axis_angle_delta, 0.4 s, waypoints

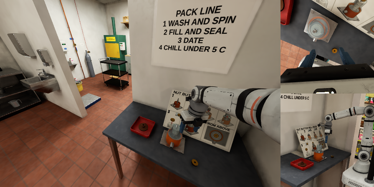R 420 118 185, 0 0 -100, 53 -85 0, 68. Base. Camera 3 192 609, 76 40 -51, 47 -89 0

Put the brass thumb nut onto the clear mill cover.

position: -1.7 -2.7 -1.9; rotation: -0.01 0.02 1.00 15.1; gripper: 6.0
base: 0.0 0.0 0.0
